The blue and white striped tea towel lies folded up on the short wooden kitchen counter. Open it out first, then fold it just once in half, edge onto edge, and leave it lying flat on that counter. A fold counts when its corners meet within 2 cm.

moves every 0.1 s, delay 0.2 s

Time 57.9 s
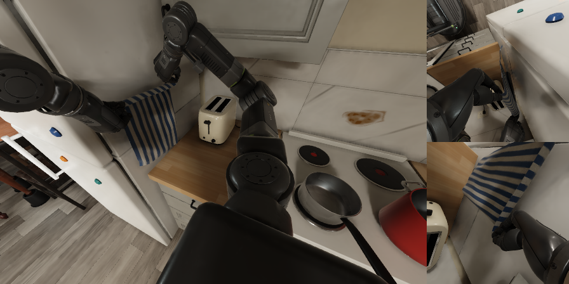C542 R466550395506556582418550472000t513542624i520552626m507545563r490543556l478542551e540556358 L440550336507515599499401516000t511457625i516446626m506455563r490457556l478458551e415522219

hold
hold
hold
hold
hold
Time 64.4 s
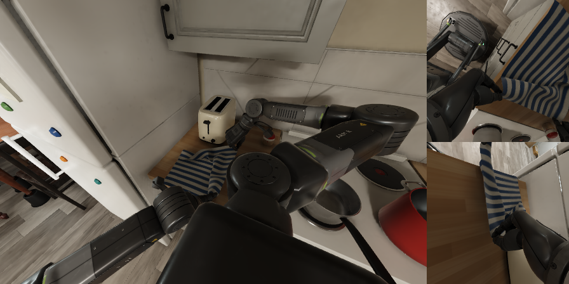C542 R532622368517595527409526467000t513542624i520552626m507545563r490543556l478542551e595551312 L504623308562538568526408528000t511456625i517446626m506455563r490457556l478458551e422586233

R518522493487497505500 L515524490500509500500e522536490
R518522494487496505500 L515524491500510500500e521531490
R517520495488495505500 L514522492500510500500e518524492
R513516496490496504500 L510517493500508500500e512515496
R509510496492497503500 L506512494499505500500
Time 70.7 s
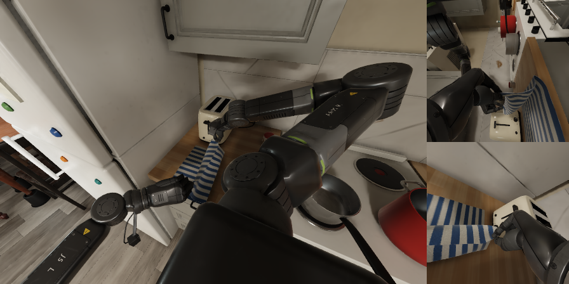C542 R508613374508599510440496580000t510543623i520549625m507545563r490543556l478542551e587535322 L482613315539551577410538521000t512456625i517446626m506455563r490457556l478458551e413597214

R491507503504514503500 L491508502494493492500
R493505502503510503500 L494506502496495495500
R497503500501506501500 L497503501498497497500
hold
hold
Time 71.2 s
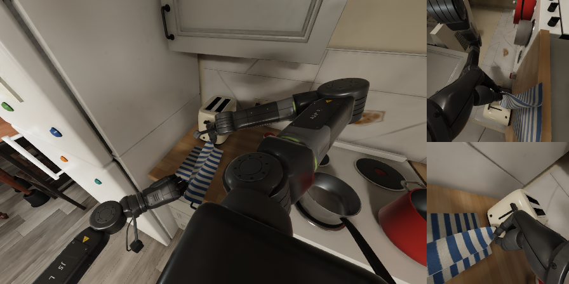C542 R503617376504599515464488592000t510543623i520548625m507545563r490543556l478542551e583544331 L477618317536555575415553502000t512456625i516446626m506455563r490457556l478458551e414601210

hold
hold
hold
R495500501502502499500 L496499500499498498500
R490500503503504497500 L493499502497495495500
R484501506505507495500 L488500504495492492500
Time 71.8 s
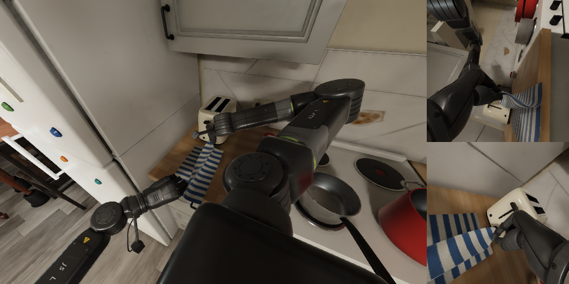C542 R503617376505599515466488593000t510543623i520548625m507545563r490543556l478542551e582544332 L477618318536555575416554501000t512456625i516446626m506455563r490457556l478458551e414601210

R480502508506509493500 L485501506493491490500
R478505509506511492500 L483503507492490489500
R479507509506512491500 L483505507492490488500
R480511509506512490500 L483510506493490488500
R481515509505512490500 L483515506493490489500
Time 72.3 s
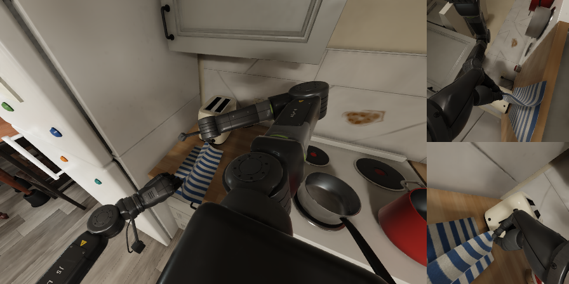C542 R496619380516596521477483596000t509544623i520548625m507545563r490543556l478542551e569551345 L471619320534558575425564484000t513456625i516446626m506455563r490457556l478458551e414603208

R484517508503511491500 L484517505493491491500
R486517508501509493500 L485517505494492491500
R489516507498506495500 L487517505495493492500
R491515507495505496500 L489516504496493493500
R493513506494504498500 L491514503496494495500
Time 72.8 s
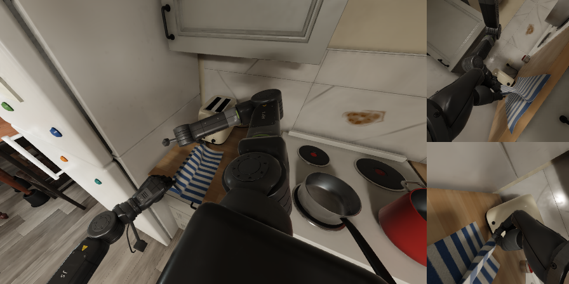C542 R488626385535591522493479598000t509544623i520548625m507545563r490543556l478542551e547561356 L463627324533561572443574464000t513456625i516446626m506455563r490457556l478458551e418608206

R494510504494502499500 L492511502497495496500
R497505502496501500500 L495506500
hold
L500499499500500500500
hold
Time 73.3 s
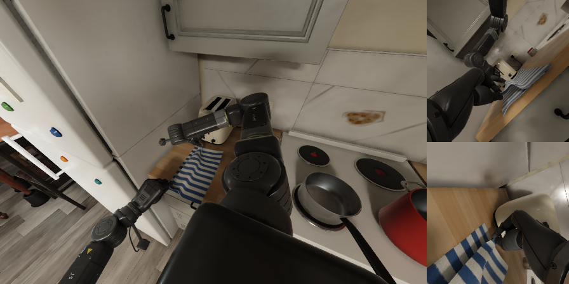C542 R484633387540591512498488599000t509544623i520548625m507545563r490543556l478542551e540564358 L458634326532562572453576455000t513456625i516446626m506455563r490457556l478458551e422612206

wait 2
R500499499
R501499499 L501498498
R502499499
L501498498
R501499499
hold
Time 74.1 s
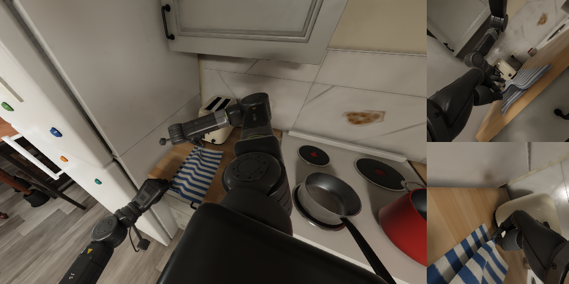C542 R485633387540591511499489599000t509544623i520548625m507545563r490543556l478542551e540564358 L458634326532562572453576455000t513456625i516446626m506455563r490457556l478458551e421612206

hold
R498502501498500500500 L497503500499499499500
R496506502496500500500 L495507501499499498500
R495508503495499500500 L494509501499498497500
R495507504495499500500 L493509502499498497500
R496507503495499500500 L493509501499498498500
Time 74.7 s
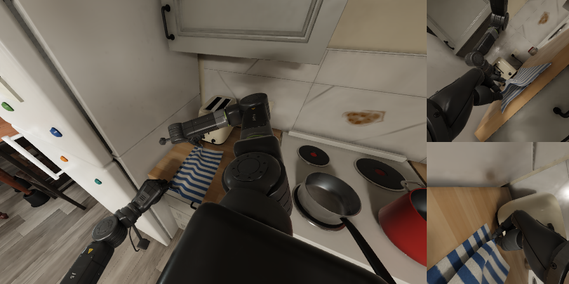C542 R484635388540591508499492600000t509544623i520548625m507545563r490543556l478542551e540565358 L458635326532562571455576454000t513456625i516446626m506455563r490457556l478458551e422613206

R497507503496500500500 L494508501499498498500
R498505501
hold
hold
hold
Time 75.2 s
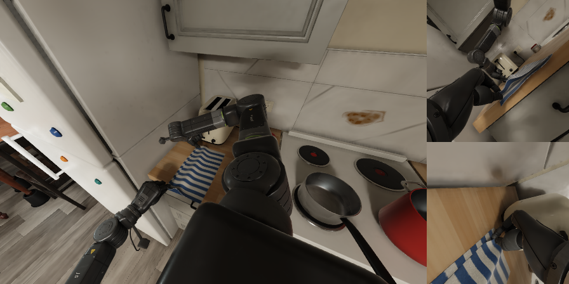C542 R482639390540592501498499600000t509544623i520548625m507545563r490543556l478542551e537566358 L455639328532562571459577451000t513456625i516446626m506455563r490457556l478458551e425615207

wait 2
R498499500 L497500500
R496499501 L494500501
R494499502 L493500502
R494499502 L494500502e498495506
L496500501e497496504
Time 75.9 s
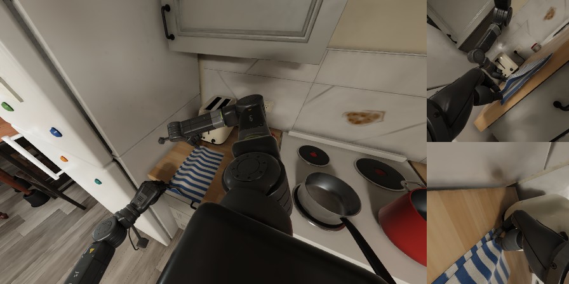C542 R481639390540592502498499600000t509544623i520548625m507545563r490543556l478542551e536566358 L453640328532562572459577451000t513456625i516446626m506455563r490457556l478458551e425615207

hold
hold
hold
hold
hold
Rt507510497i499490496r500499501 Lt503485494i503515494r500500501
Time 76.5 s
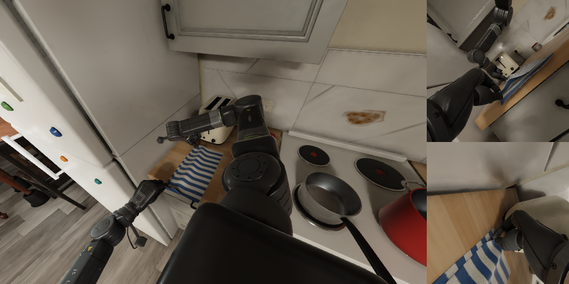C542 R480638391540592502498499600000t509544623i520548625m507545563r490543556l478542551e535567358 L452640329532562571459577451000t513456625i516446626m506455563r490457556l478458551e424613208

Rt506499500i498500499m500499505r500498503l501499503 Lt502497498i501505497m500500502r500502503l501502503
Rt506488501i497516501m500500506r500497508l501498507 Lt502511500i499493499m500501506r500501505l501502506
Rt507485501i497518501m500498508r500499505l500498505 Lt501516499i498488499m500500508r500501505l501502507
R500498499t507486501i497520500m499499507r500500503 Lt501517499i498488500m500501508r500501504
Rt502492500i498509499m500500502r500500502l500500502 Lt500510499i499493500r500500502l500501503
Rt500498500i499502500m500500502 Lt500503500m500501503r500500502
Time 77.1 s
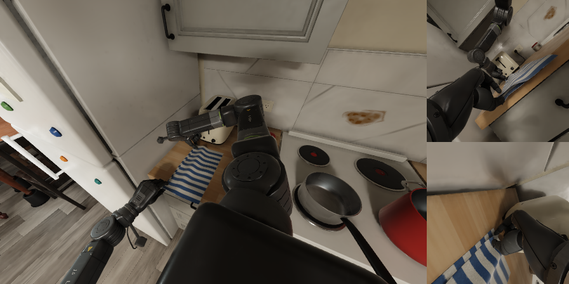C542 R480638391540592502498499600006t514532624i516562626m507543571r490541562l478540557e535567358 L452640329532562571459577451006t515467625i516438625m506456570r490459562l479460557e424613208

Rm500500501r500500502 Lr500500502
Ri500499500r500500502l500500501 Lr500500502e498496502
Lr500500502
Lr500501501
Ri500499500 Lr500501501
hold
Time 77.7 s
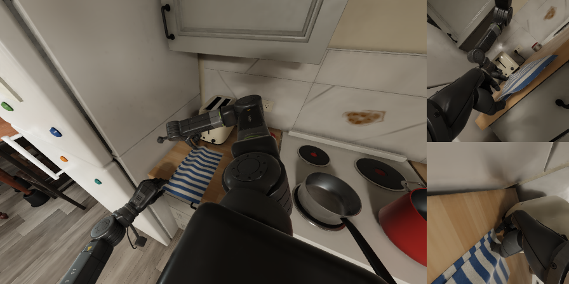C542 R480638391540592502498499600013t515527624i515567625m506543574r490541565l478540559e535566358 L452640329532562571459577451013t515473624i515433625m506457574r490459565l479461559e423612209

R500498499
R500495499 L499498495
R500491498499499501500 L496498490499500500500
R500487498499499503500 L494498486498499500500
R500484497499500504500 L494496485497499501500
R501483496500501504500 L498491489495499501500
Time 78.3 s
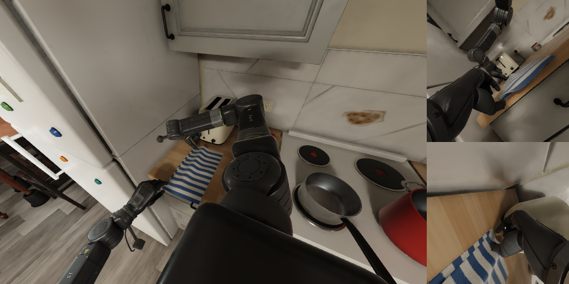C542 R479637391539592501497500600012t515527624i515566625m506543574r490541566l478539559e536566358 L451640327532563571459577451013t515473624i515433625m506457574r490460566l479461559e422612207

R501484493500501506500 L502483494492498501500
R503485489500502507500 L508477497488497502500
R505488485500502508500 L512474498485497503500
R506492483500503509500 L515480500484497504500
R508496482500505509500 L519489505484497504500
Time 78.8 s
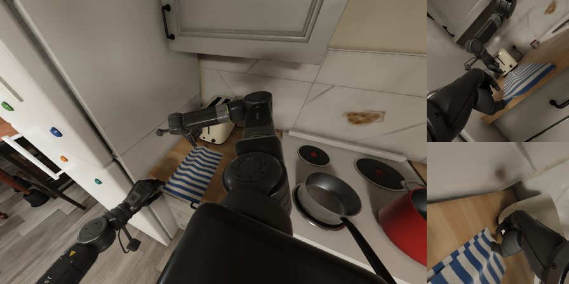C542 R480629387529596500499500600012t515527624i515566625m506543574r490541566l478539559e542563357 L452633323528573562460568438013t515473624i515433625m506457574r490460566l479461559e412601204

R508499483500505509500 L522497513484497505500
R508501483500505508500 L524499520485497505500
R508502485500505506500 L523499522487498505500
R506503488500505504500 L519500519491498504500
R504502491500503503500 L513499513494499503500
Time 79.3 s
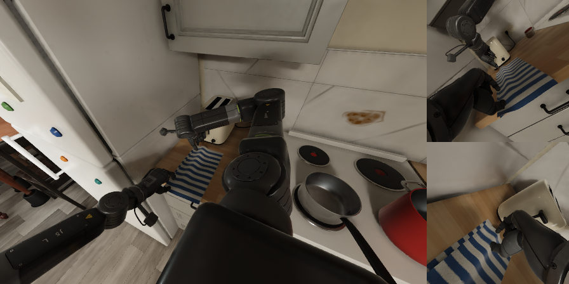C542 R483629379514599499507500600012t515527624i515566625m506543574r490541566l478539559e550559355 L462630328519590540459544420013t515473624i515433625m506457574r490460566l479461559e409566224

hold
L501498500
hold
hold
hold
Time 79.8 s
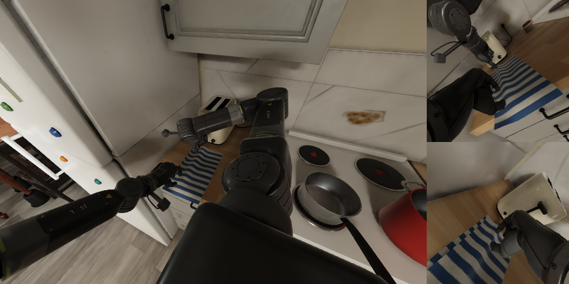C542 R484630376511599499511500599012t515527624i515566625m506543574r490541566l478539559e552558354 L466631332515593534459537417013t515473624i515433625m506457574r490460566l479461559e418556235

hold
hold
hold
Le502502502
Le501503500
hold
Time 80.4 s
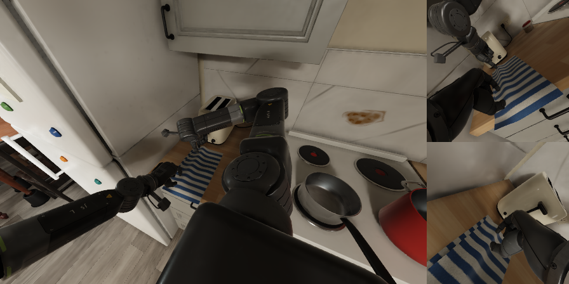C542 R484630376511599499511500599012t515527624i515566625m506543574r490541566l478539559e552558354 L466631333515593534459537417013t515473624i515433625m506457574r490460566l479461559e418556235

Le501502500
Le501502500
Le501504501
Le499505498
hold
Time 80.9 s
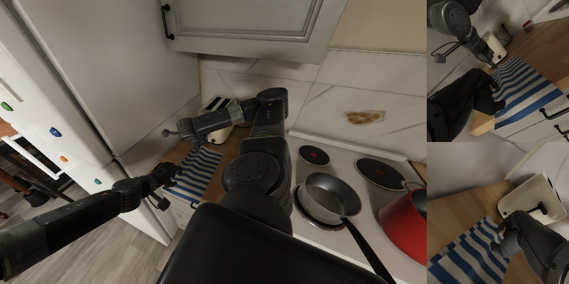C542 R484630376511599499511500599012t515527624i515566625m506543574r490541566l478539559e552558354 L466631333515593534459537417013t515473624i515433625m506457574r490460566l479461559e418557235

Le499508499
Le498512497
Le497517496
Le496521493
Le497532492
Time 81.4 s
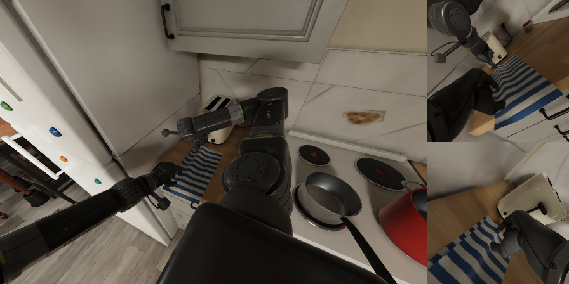C542 R484630376511599499511500599012t515527624i515566625m506543574r490541566l478539559e552558354 L466630333515593534459537417013t515473624i515433625m506457574r490460566l479461559e416561233

Le498539488
L501499498e502544488
R500499499500501501500 L501500499e507542491
R501499498500504503500 L502500502500499500500e509529496
R503501498500508504500 L503501506500498500500e511518503
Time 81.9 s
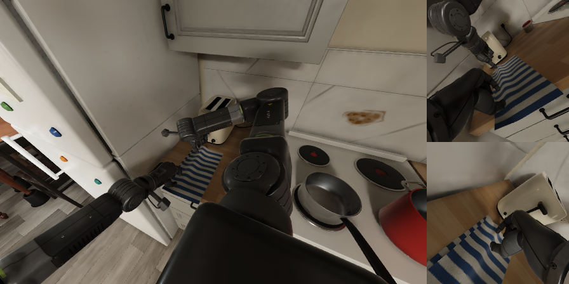C542 R484630376511599499511500599012t515527624i515566625m506543574r490541566l478539559e552558354 L466631333515593534459537417013t515473624i515433625m506457574r490460566l479461559e414578228

R503506498501511506500 L506505509499498500500e514515506
R502510499501513507500 L506508509499498500500e516516508
R501512499500511505500 L505510506499499500500e514513507
R500512499500508502500 L501510503499499500500
R499512499500505501500 L499509502
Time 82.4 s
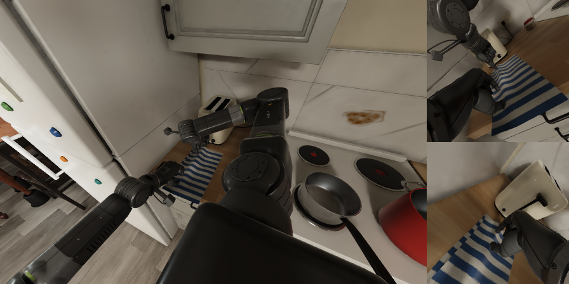C542 R485632376503600498523501597012t515527624i515566625m506543574r490541566l478539559e552558354 L468633336515593533461536415013t515473624i515433625m506457574r490460566l479461559e420589228

R497511499500503500500 L498508501499500500500e508508503
R497511500500502500500 L498507500499500501500e508510502
R498509500 L499506500e507509501
R499505500 Le505504501
R499503499500500500500
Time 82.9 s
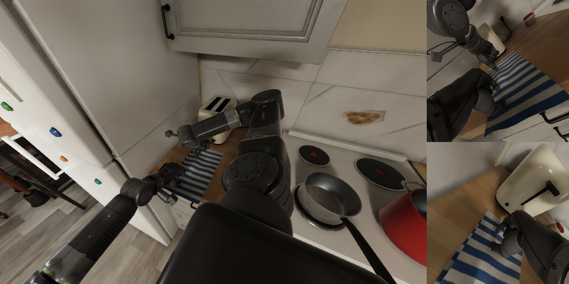C542 R484639376500600498534502594012t515527624i515566625m506543574r490541566l478539559e549561355 L468638338514594531461534414012t515472624i515433625m506457574r490460566l479461559e424594229

L499503500
Lt500503501
hold
R500503501 L500503501t500504501
R502503505 L501503505502500499500
R504503509t501501501 L503503509504500498500t500505501
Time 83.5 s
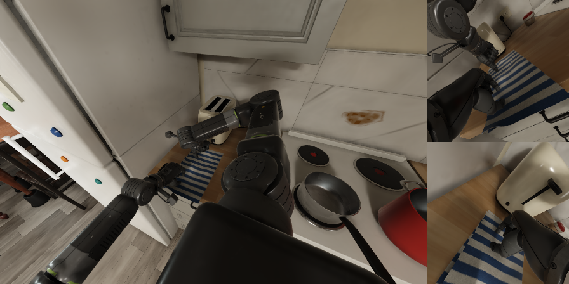C542 R484640377500600499535501594012t515527624i515566625m506543574r490541566l478539559e548561356 L468638338514594531461534414011t515470624i515433625m506457574r490460566l479461559e424595230

R505503512i500502501 L504503511505500498500
R506503513t501503500i500503501 L504503511505500498500t500505501
R506503512 L504503511504500498500
R505503510t501504499i500504501 L504503510504500498500t500505501
R503503506t501504499
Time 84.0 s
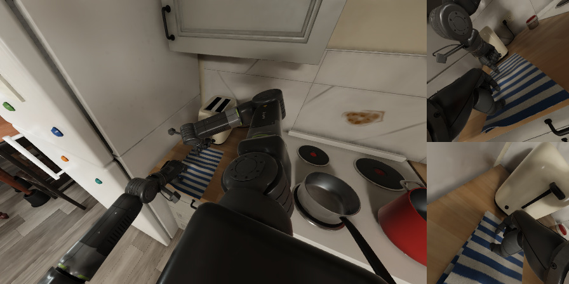C542 R485640382499600498535502594014t515525625i515564625m506543574r490541566l478539559e550560356 L470638343516592536462540416012t515471624i515433625m506457574r490460566l479461559e428596232

Rt501504499 Lt500506501
Ri499505501
Ri499506501
R501503500
Ri498507501
hold
Rt500501500
Ri499507501
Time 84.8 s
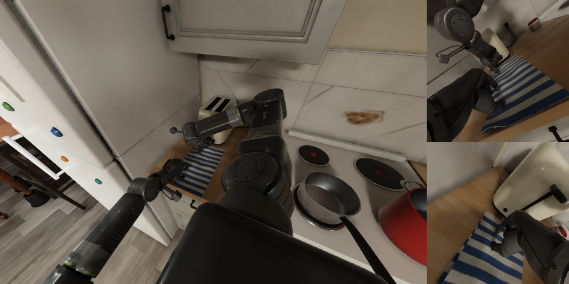C542 R487640384499600499535501594010t515528624i516564625m506543574r490541566l478539559e550560355 L471638345518590540463543418012t515472624i515433625m506457574r490460566l479461559e430597233

R501499500 L500500500t500506502
R501494500 L500494500
R500485498501499499500 L498485496502500500500
R498474494503497499500t499499500i500499500 L495475488504501499500
R498468488506494498500i501496499 L490468478507502498500t500498499
R499466485508492498500t500498500i501495499 L488467470509502497500t500496498
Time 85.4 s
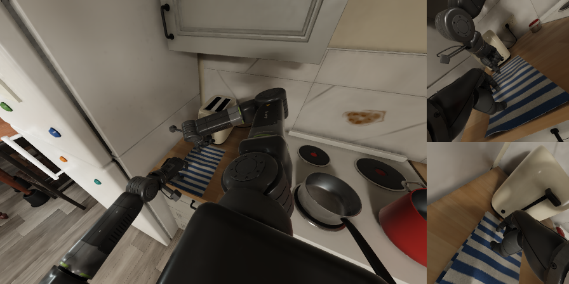C542 R487637383500600499534501594013t516529624i514572626m506543574r490541566l478539559e551559354 L471635344518590540463544418017t515477626i515433625m506457574r490460566l479461559e428596231

R499467482508491498500t500499500 L485468466510502497500
R499465480507491498500 L484468463509503497500t500498499e472497465
R499466478505492498500 L482470462508503498500t500499500e472492464
R499468476504493499500 L481473461507503498500e474491462
R499473477504494499500 L482478464505503499500
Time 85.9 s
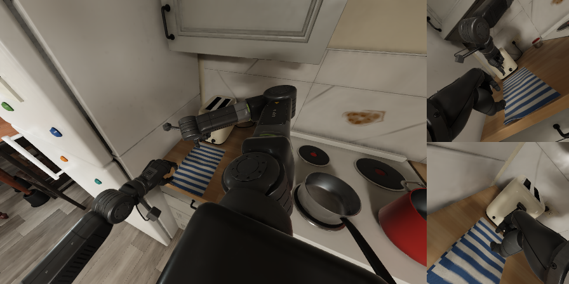C542 R487621377502599511521488597012t515527624i515567625m506543574r490541566l478539559e556556352 L464619331523582552462557427014t515474624i515433625m506457574r490460566l479461559e415597216

R499480481503495499500 L485484471504502499500
R499488488 L491490481
R500495494500499500500 L496496492
hold
hold
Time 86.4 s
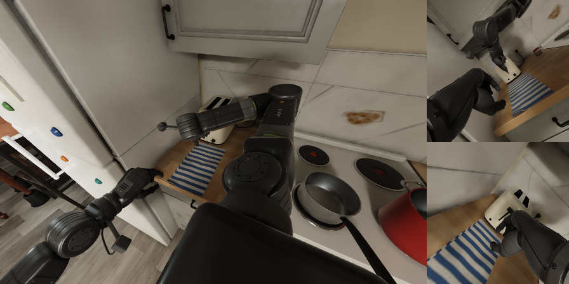C542 R486608368503598517511482598012t515528624i515567625m506543574r490541566l478539559e558554352 L456609315526577559461564434013t515473624i515433625m506457574r490460566l479461559e405593200

L500499499
hold
hold
R498498498
hold
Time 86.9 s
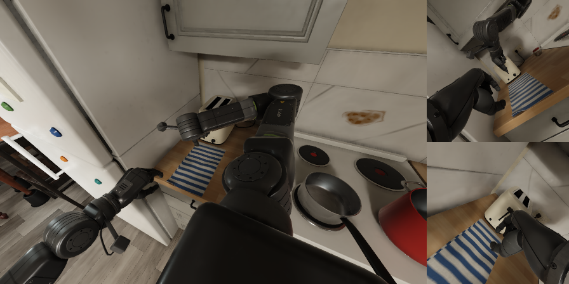C542 R486608367502598517511483598012t515528624i515567625m506543574r490541566l478539559e558554351 L456609315526577558461563433013t515473624i515433625m506457574r490460566l479461559e405593199

R499499498
hold
hold
L501505508498499500500
L502511519495498500500
L503519529493496500500
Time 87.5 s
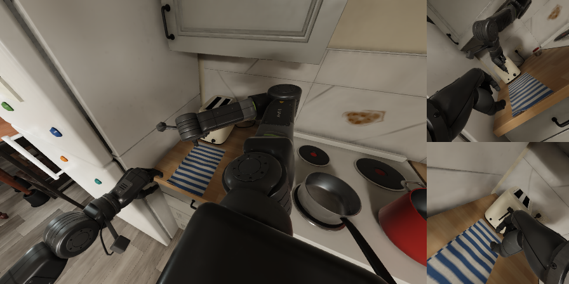C542 R486608367502598517511483598012t515528624i515567625m506543574r490541566l478539559e558555352 L456609315526577558461563433013t515473624i515433625m506457574r490460566l479461559e405593199

L502525534491496501500
L501530534491496502500
L500531531491497502500
L499529526493498503500
L499525520494499503500
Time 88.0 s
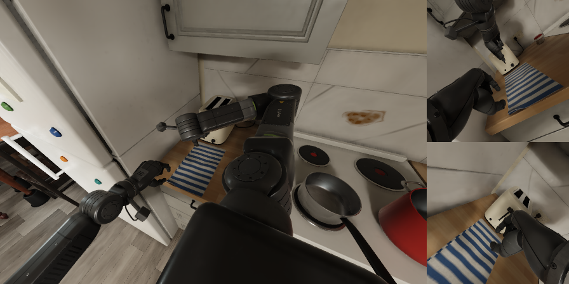C542 R486608367502598517511483598012t515528624i515567625m506543574r490541566l478539559e558555351 L457621331522585548464552423013t515473624i515433625m506457574r490460566l479461559e412593214

L499521513496500502500
L499517507
L498514502
L499512500
L499511499
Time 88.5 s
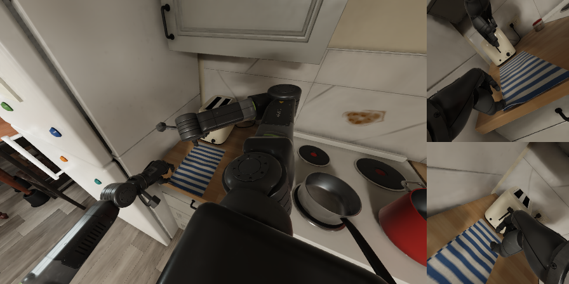C542 R486608367502598517511483598012t515528624i515567625m506543574r490541566l478539559e558555351 L457634339519589541463545419013t515473624i515433625m506457574r490460566l479461559e420595224

L500510499
hold
L499503498
hold
Lt500504501
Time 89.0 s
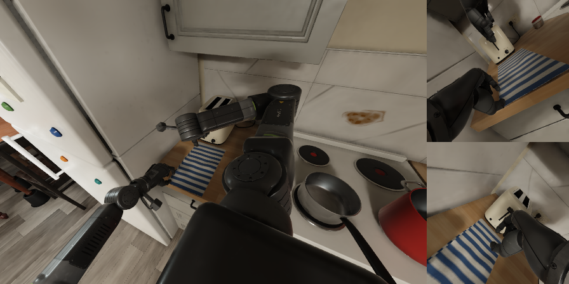C542 R486608367502598517511483598012t515528624i515567625m506543574r490541566l478539559e558555352 L457638339519589542463546419010t515470624i515433625m506457574r490460566l479461559e422598224

L500501499
L500495499t500505501
L499488498t500506501e494490502
L499481495501500500500t500504501
L499476490502500499500t500499500
L498471482505500498500
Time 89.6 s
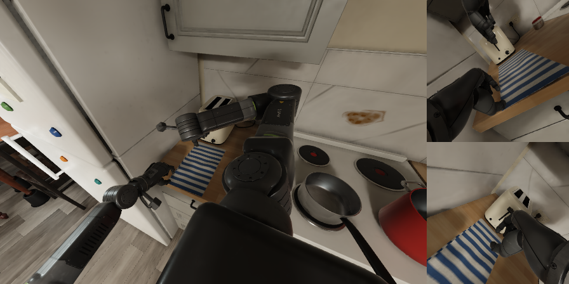C542 R486608367502598517511483598012t515528624i515567625m506543574r490541566l478539559e558555351 L456635339519589541463545419015t515475624i515433625m506457574r490460566l479461559e421596224

L497468475507500497500
L497467469508501497500
L497469465508501497500
L497472463508502497500
L497476464508503498500
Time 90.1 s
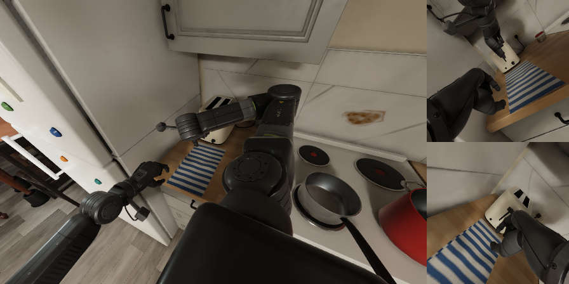C542 R486608367502598517511483598012t515528624i515567625m506543574r490541566l478539559e558555352 L455620328522584550465555424013t515473624i515433625m506457574r490460566l479461559e412594214

L497482469506503499500
L498488477504502499500
L499493488
hold
L500499499
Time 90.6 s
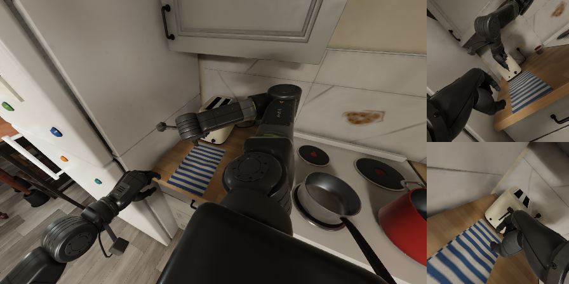C542 R486608367502598517511483598012t515528624i515567625m506543574r490541566l478539559e558555352 L454610314525577558464563431013t515473624i515433625m506457574r490460566l479461559e405595198

L500500499
hold
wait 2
L500500499
hold
hold
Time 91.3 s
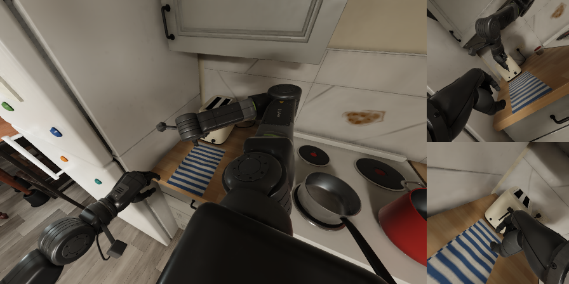C542 R486608367502598517511483598012t515528624i515567625m506543574r490541566l478539559e558555352 L454610313526577558464564432013t515473624i515433625m506457574r490460566l479461559e405594197

hold
hold
hold
hold
hold
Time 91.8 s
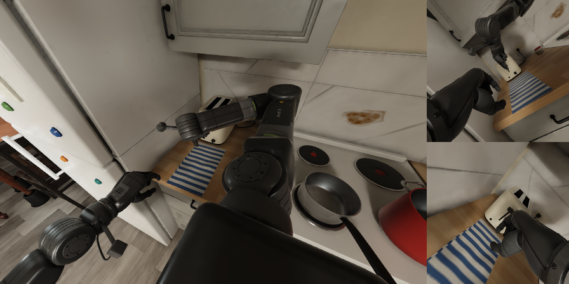C542 R486608367502598517511483598012t515528624i515567625m506543574r490541566l478539559e558555352 L454610313526577558464564432013t515473624i515433625m506457574r490460566l479461559e405595196

hold
hold
hold
